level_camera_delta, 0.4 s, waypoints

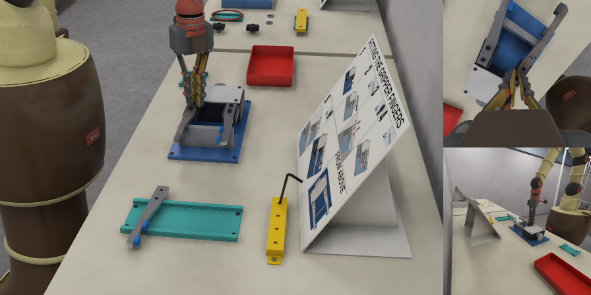R -73 602 1276, 0 100 0, -90 0 -43, 8. Base. Camera 691, -1 50 86, 100 1 0

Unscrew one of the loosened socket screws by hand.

R501501500500456500498 B500500500
